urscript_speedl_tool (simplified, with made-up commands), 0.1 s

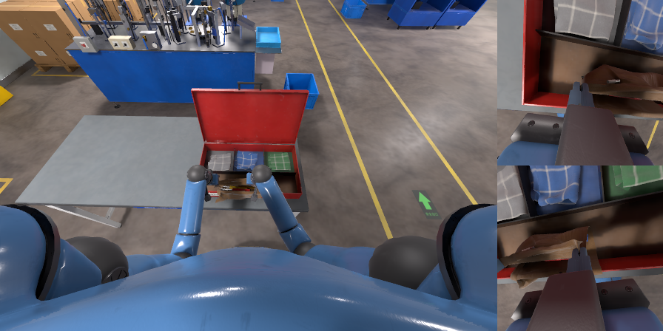R 30 767 378, -8 95 31, 100 9 0, 2. L -180 779 381, 9 95 30, 100 -7 -5, 4. Base. Head 0 58. Camera 1671, 0 85 53, 100 0 0

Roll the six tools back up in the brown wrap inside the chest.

right: speedl(in_tool([0.003, -0.001, 0.005, -0.01, -0.15, 0.29]), a=5)
right: rq_move(255)
left: speedl(in_tool([-0.005, 0.002, -0.007, -0.02, -0.06, -0.29]), a=5)
left: rq_move(251)
set_base([0.000, 0.000, 0.00])
set_head([0.00, 0.00])
